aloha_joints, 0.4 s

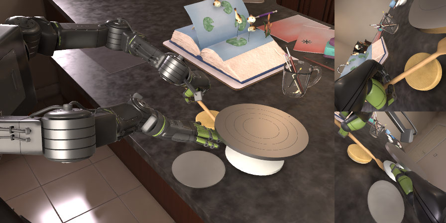R joints 97 1 -117 88 -140 48 -88, 531 133 51, 18 11 -98, 88 43 21, 27, tips 55 104 74, 26 141 100, 5 151 106, -17 146 97, -40 121 88. L joints 68 50 -74 97 30 -107 79, 523 379 66, -15 31 -94, -69 -71 -13, 0, tips 18 -36 105, 19 -56 107, 7 -45 62, -10 -43 56, -22 -41 51. Torso joints 474. Camera 644 -732 794, -16 81 -57, 98 18 -1
[1.189, 0.864, -1.295, 1.699, 0.526, -1.859, 1.380, 0.00, 0.018, -0.036, 0.105, 0.019, -0.056, 0.107, 0.007, -0.045, 0.062, -0.010, -0.043, 0.056, -0.022, -0.041, 0.051, 1.685, 0.018, -2.043, 1.537, -2.440, 0.845, -1.528, 0.28, 0.055, 0.104, 0.074, 0.026, 0.141, 0.100, 0.005, 0.151, 0.106, -0.017, 0.146, 0.097, -0.040, 0.121, 0.088, 0.474]

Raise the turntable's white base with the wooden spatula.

[1.189, 0.864, -1.295, 1.698, 0.526, -1.859, 1.378, 0.00, 0.022, -0.056, 0.094, 0.024, -0.036, 0.091, 0.007, -0.045, 0.062, -0.010, -0.043, 0.056, -0.021, -0.041, 0.052, 1.671, 0.014, -2.047, 1.540, -2.478, 0.859, -1.508, 0.28, 0.055, 0.104, 0.074, 0.026, 0.144, 0.097, 0.005, 0.154, 0.101, -0.018, 0.150, 0.091, -0.040, 0.122, 0.085, 0.474]
